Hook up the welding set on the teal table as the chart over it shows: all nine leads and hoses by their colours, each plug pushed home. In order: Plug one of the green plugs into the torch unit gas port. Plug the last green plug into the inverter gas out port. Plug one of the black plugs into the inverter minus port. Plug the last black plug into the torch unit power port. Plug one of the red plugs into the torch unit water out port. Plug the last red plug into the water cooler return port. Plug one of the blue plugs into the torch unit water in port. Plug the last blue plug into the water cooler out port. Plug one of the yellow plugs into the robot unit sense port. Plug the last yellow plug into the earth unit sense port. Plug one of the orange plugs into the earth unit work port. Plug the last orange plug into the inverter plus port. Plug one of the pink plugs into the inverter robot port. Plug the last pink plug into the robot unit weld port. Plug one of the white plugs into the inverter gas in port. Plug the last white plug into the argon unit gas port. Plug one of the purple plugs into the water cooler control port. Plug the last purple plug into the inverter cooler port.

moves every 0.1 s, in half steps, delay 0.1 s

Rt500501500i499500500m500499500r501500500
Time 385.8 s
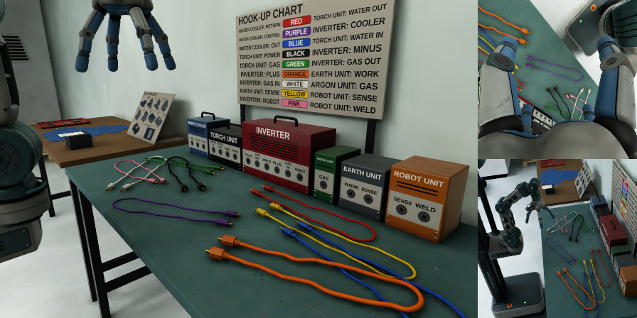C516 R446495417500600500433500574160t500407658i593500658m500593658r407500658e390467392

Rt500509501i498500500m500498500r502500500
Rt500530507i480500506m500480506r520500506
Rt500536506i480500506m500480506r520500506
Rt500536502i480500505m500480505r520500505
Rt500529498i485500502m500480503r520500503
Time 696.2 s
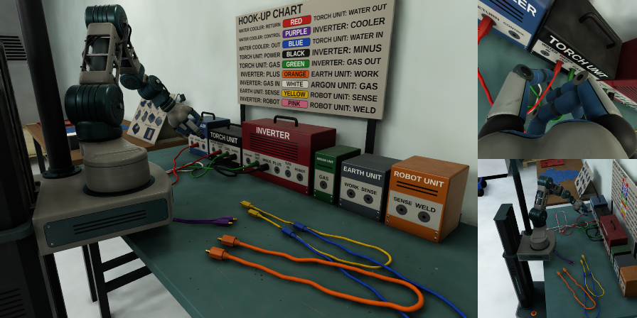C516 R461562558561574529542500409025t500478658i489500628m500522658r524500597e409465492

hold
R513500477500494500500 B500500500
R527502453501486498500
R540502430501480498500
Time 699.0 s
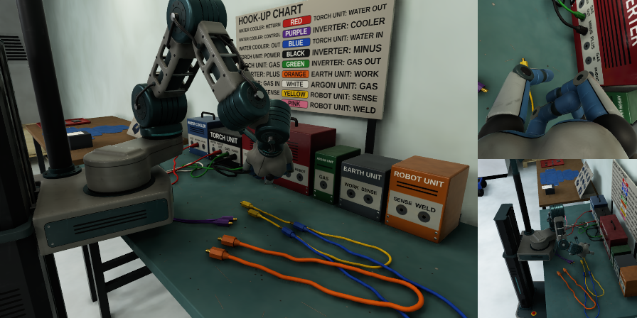C516 R523570448498568574600500502025t500478658i489500628m500522658r524500597e488478417

R555516407502472501500
R557516408502472501500
R556518410503472499500
R551520414503474499500e584538405
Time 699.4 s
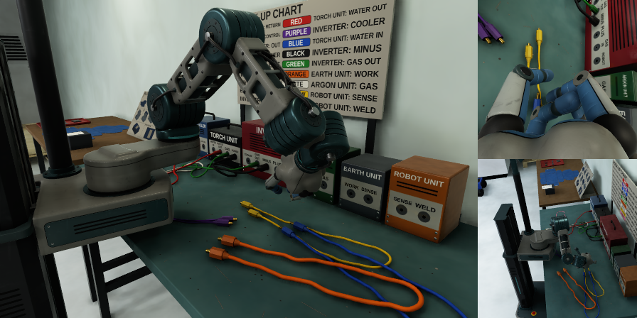C516 R534573429482567573597500523025t500478658i489500628m500522658r524500597e506489400

R545520422503478499500e573530407
R540520433502480501500e563532414
R531522446502484501500e548534426
R524524461501490498500e534532443
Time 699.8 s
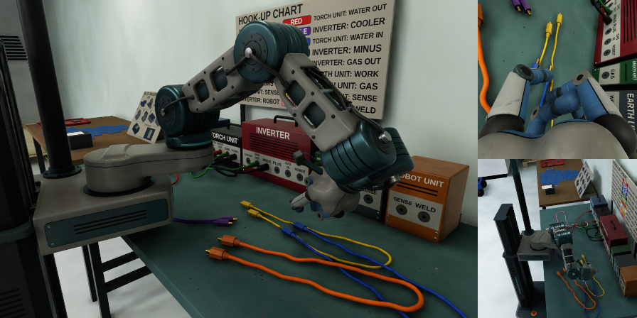C516 R543577413470565570592501539025t500478658i489500628m500522658r524500597e519496382

R514522476501494498500e519522462
R507512490
hold
hold
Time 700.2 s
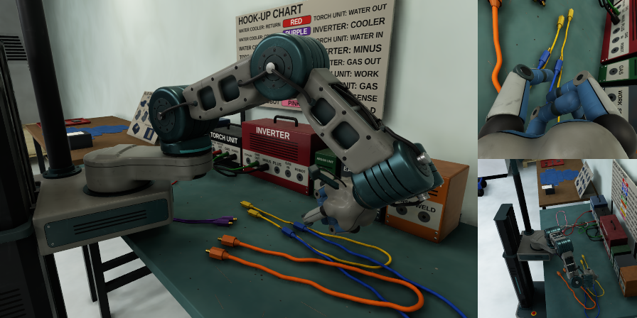C516 R545581409467565569590500543025t500478658i489500628m500522658r524500597e522499377

hold
R493504517
R485510533e495472533
R479514546500494500500
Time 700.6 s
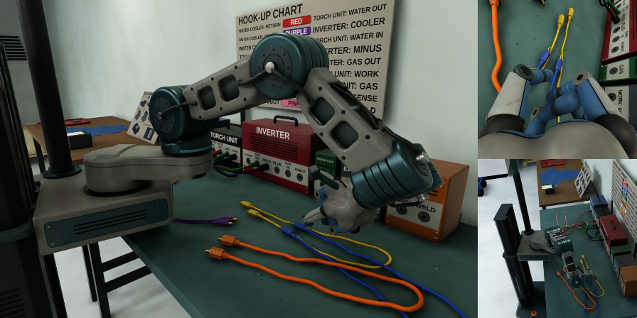C516 R544581411468565569590500543025t500478658i489500628m500522658r524500597e521496380

R480516544500488500500
R483518544498486499500
R484520542498486499500
R484522535499488502500
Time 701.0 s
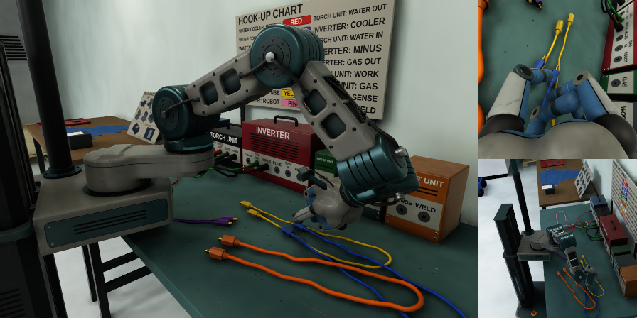C516 R540585420463565566587500549025t500478658i489500628m500522658r524500597e523494389

R488524528499488502500
R490524522500490500500
R493522517498492499500
R497518508
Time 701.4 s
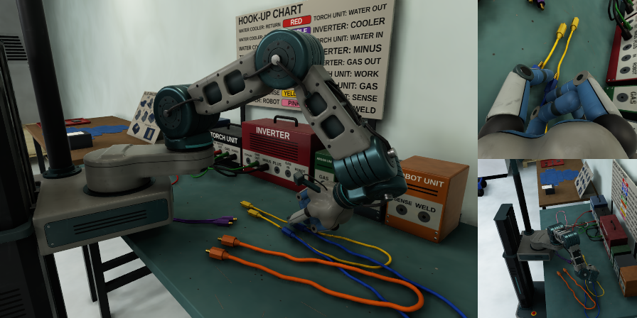C516 R538589426458564564583500556025t500478658i489500628m500522658r524500597e524496392

R499516504
hold
hold
hold
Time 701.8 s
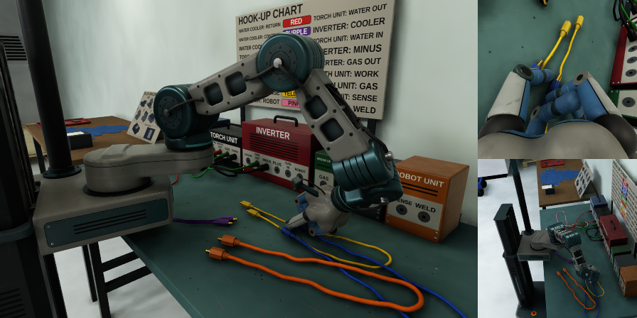C516 R537592426457565562582500557025t500478658i488500626m500522658r524500596e525497394

hold
R501502503497500498500
R501502503493500496500
hold
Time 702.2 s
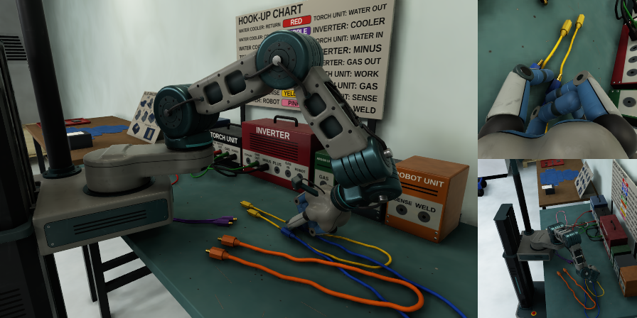C516 R537592427458568561582500557025t500478658i488500626m500522658r524500596e524495396

hold
hold
hold
R499500502498500499500
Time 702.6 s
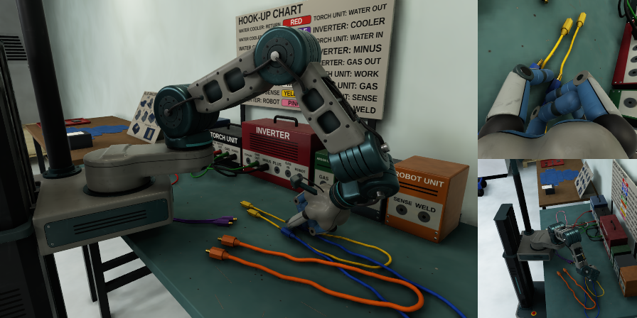C516 R537592427458568560582500557025t500478658i488500626m500522658r524500596e524494397

R497500501497500498500
hold
hold
hold
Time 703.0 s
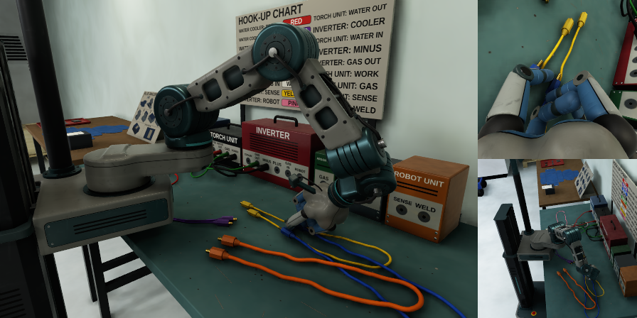C516 R537592427459570559582500557025t500478658i488500627m500522658r524500597e523492398

Rt500509500m500495501
Rm500491497
Rt500510500m500489496
Rt500509498m500488494
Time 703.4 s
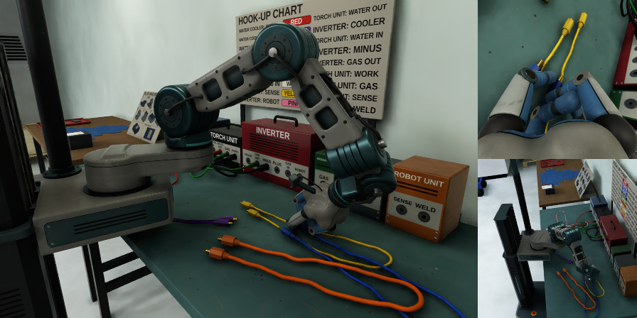C516 R537592427459569559582500557013t500485658i488500627m500517657r524500597e523492398

Rt500510497m500488494
Rt500509496
Rt500509494
Rt500506495
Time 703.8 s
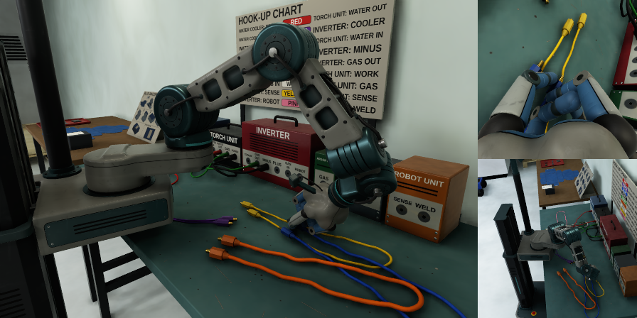C516 R537592426459569559582500557012t500487659i489500628m500517657r524500597e523493398

Rt500503496
Rt500504495
hold
hold
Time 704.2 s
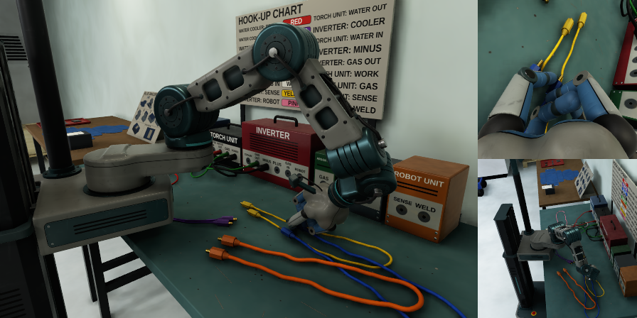C516 R537592427459570559582500557012t500485656i488500627m500516656r524500597e523493398

hold
Rt500503502m500490496
Rt500508501
Rt500508501
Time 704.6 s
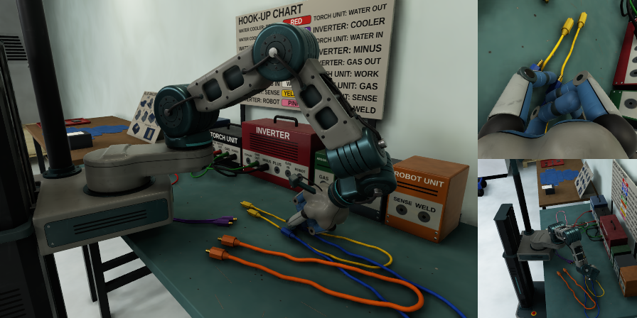C516 R537592427459570559582500557012t500485659i488500627m500515657r524500597e523492398

Rt500509499m500490495
R501502503t500509496
Rt500508494
hold
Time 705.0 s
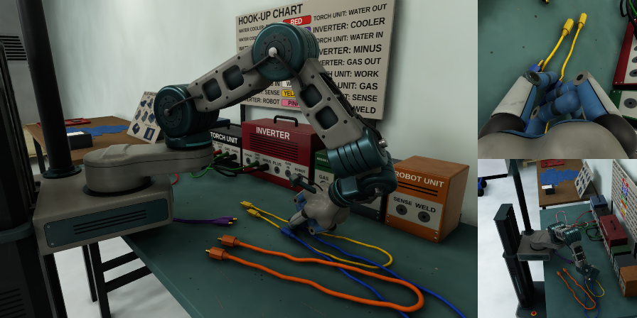C516 R537592426459569559582500557012t500486660i488500628m500517657r524500597e523492397

hold
hold
hold
R493488510
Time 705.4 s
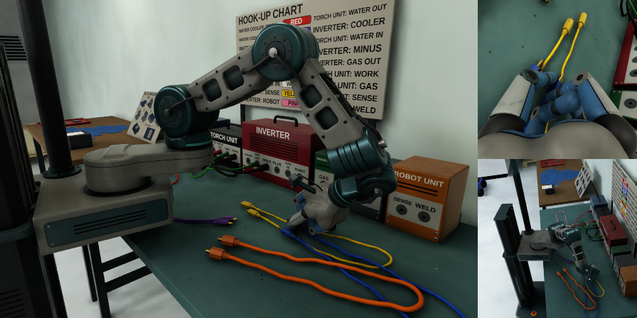C516 R537592427459569559582500557012t500486658i488500627m500516657r524500597e523493398

R487474520
R477466535498504499500
R468466548498506499500
R460470560500508500500
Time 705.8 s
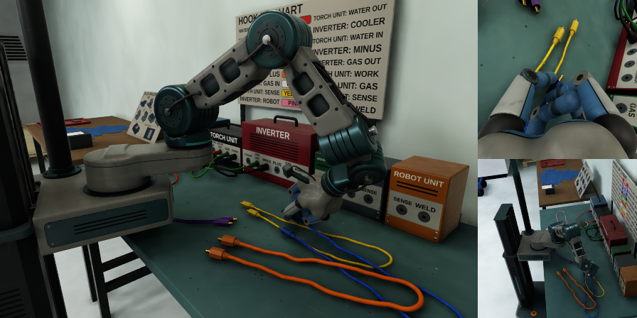C516 R533586433461570560584500555012t500486658i488500628m500516657r524500597e519484403

R455476566500510500500
R453484570500510500500
R454490572500510500500
R455496571498510499500
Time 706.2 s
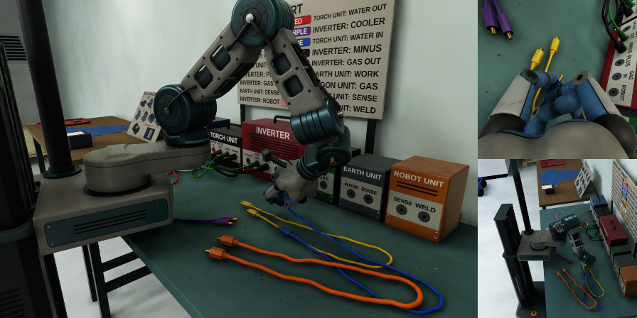C516 R524583446465570562587500550012t500486658i488500628m500516657r524500597e514478410

R455500571498510499500
R454504572500510500500
R454508572500510500500
R456514572498510499500e483496544
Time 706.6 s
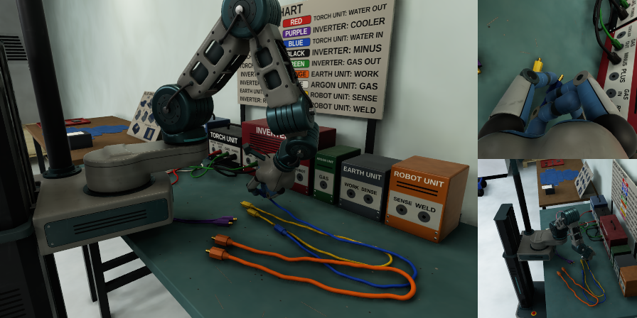C516 R514584463471571564591500542012t500486658i488500628m500516657r524500597e508472421

R459518569498510499500e484500542
R463520562498510499500e486508539
R469522554500508500500e484512535
R474522545500508500500e484516530
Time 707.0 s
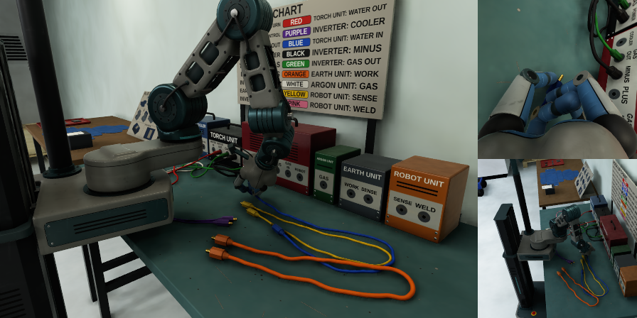C516 R506588476475572565593499536012t500486658i488500628m500517657r524500597e505474429

R480522537e488518525
R485518526498504499500e495512518
R490514518e498510513
R495508511e499506509
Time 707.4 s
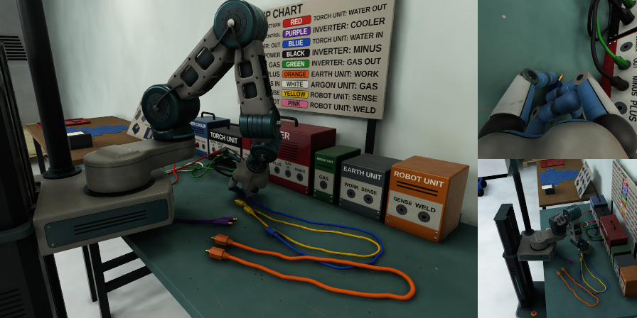C516 R503592482478572566594499533012t500486658i488500628m500517657r524500597e504477433

Re499506504
R500500500
hold
hold
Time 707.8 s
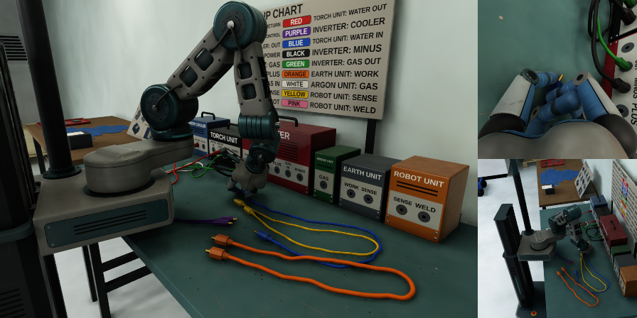C516 R503592483478572566594499533012t500486658i488500628m500517657r524500597e504477434

hold
Rt500493499m500505500
hold
Rt500493499m500505500
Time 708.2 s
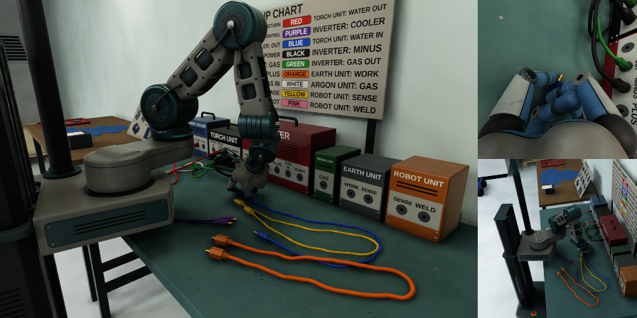C516 R503592483478572566594499533019t500482657i488500628m500520657r524500597e504477434

Rt500493500m500504500
Rt500497501m500501500
Rt500500501m500499500
hold
hold
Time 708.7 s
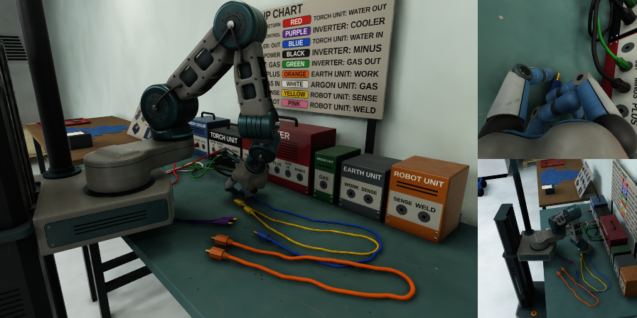C516 R503592483478572566594499533026t500477658i488500628m500522657r524500597e504477434

hold
R502496497503490502500
R506492494507480504500
R508494496510472507500
R507500497510470507500
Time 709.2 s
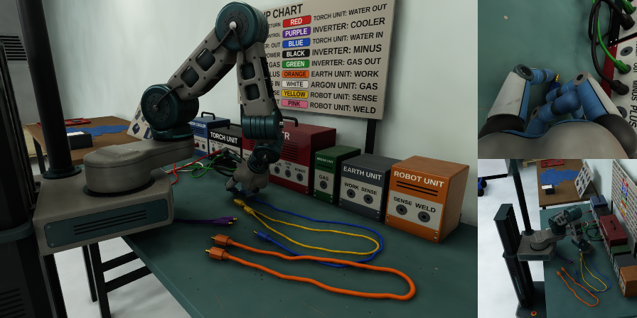C516 R503591482470570565591500542024t500478658i488500628m500521657r524500597e507479434

R504508498508474506500m500501500
R503512499507480504500r500500502
R500512500r500500504
Rr499500506
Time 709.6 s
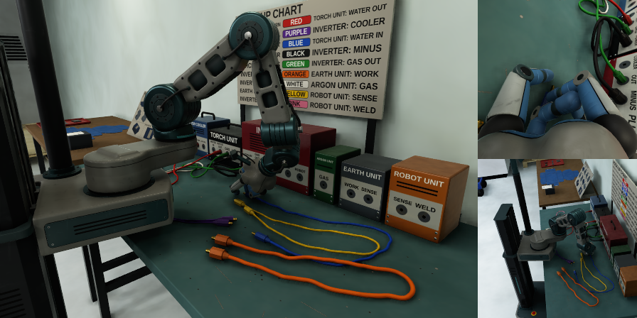C516 R504591481458565563583500556025t500478658i489500628m500522657r524500597e512483434

R501510503r498500507
Rr496500508
Rr496500507
R501510503502500501500r496500506
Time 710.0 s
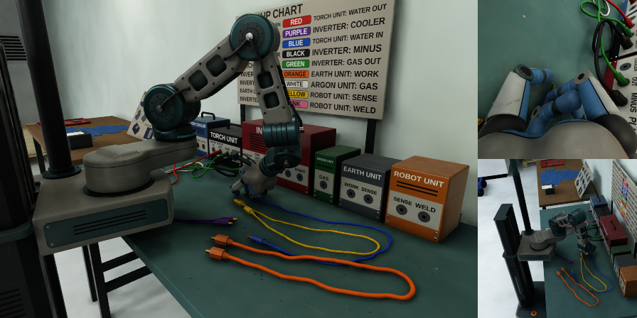C516 R503591481457565562582500557025t500478658i490500627m500522657r525500597e512483435

R501508503498500499500
R499506504490500493500
R499504504488500492500r500500501
R499502504493500496500r502500500
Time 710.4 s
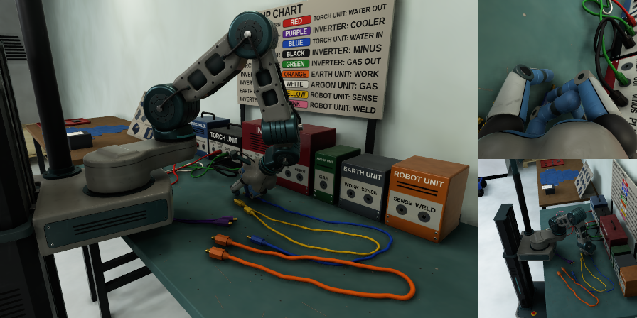C516 R504592481459569560582500557025t500478658i490500627m500522657r523500598e510481437

Rr501500500
R500502500
hold
hold
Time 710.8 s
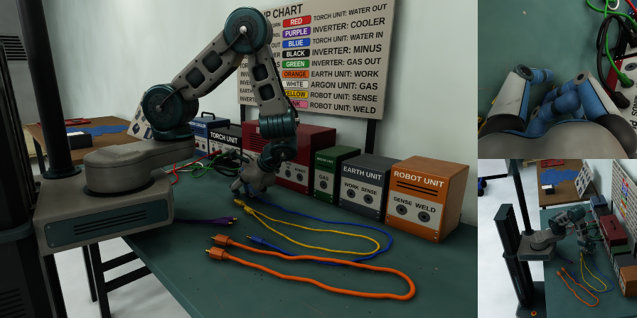C516 R504592482460571558582500557025t500478658i489500627m500522657r524500597e508479438

R500500500
hold
hold
Ri499500500
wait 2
R500500500i499500500
R498498499498500499500
R498496499
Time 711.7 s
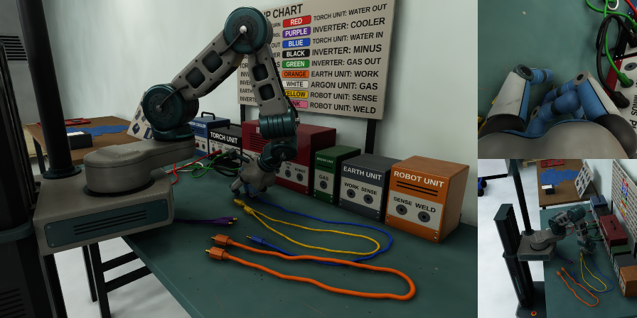C516 R504592482460571558582500557025t500478658i489500628m500522657r524500597e508479439

hold
hold
R501500498
R501504498
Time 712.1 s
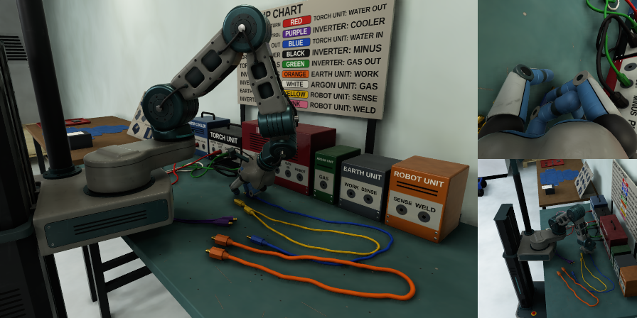C516 R503591481461572557582500557025t500478658i489500628m500522657r524500597e508478439

R500506500
hold
Ri499500500
hold
hold
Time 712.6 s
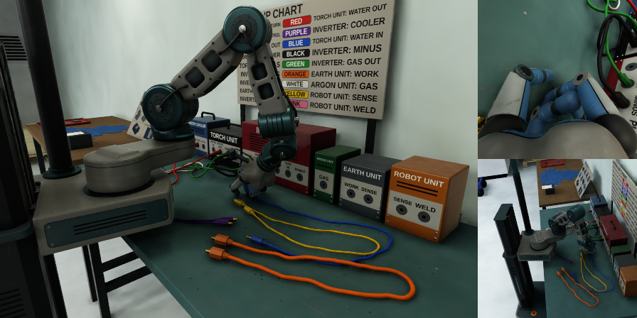C516 R503592481461572557582500557025t500478658i488500628m500522657r524500597e508479439

R509500487
R518496473
R526488462
R528482459
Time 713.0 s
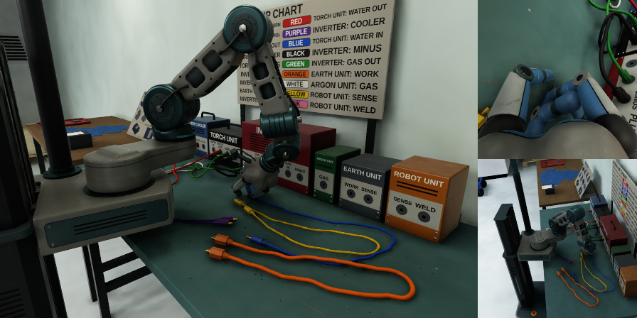C516 R506591478461572557582500557025t500478658i488500629m500522657r524500597e508479437

R528474459
R526470462
R521466468
R515464478
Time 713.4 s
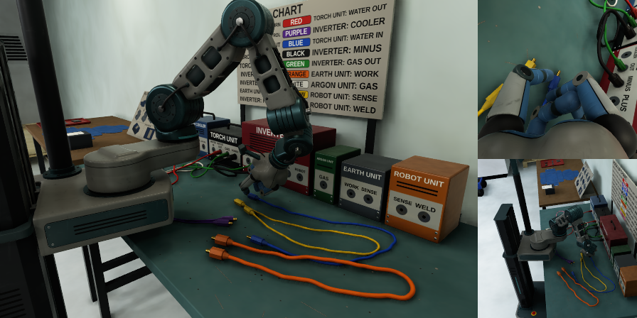C516 R511585470461572557582500557025t500478658i488500629m500522657r524500597e508476432

R511464488
R506468492
R502482497
hold
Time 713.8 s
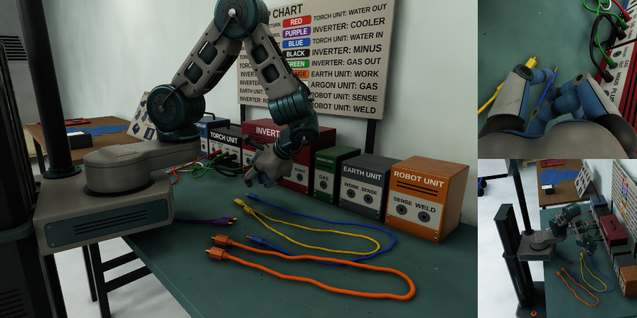C516 R513578467461572557582500557025t500478658i488500629m500522657r524500597e504472431

R500500500
hold
hold
R510488492502496501500
R523480484503492502500
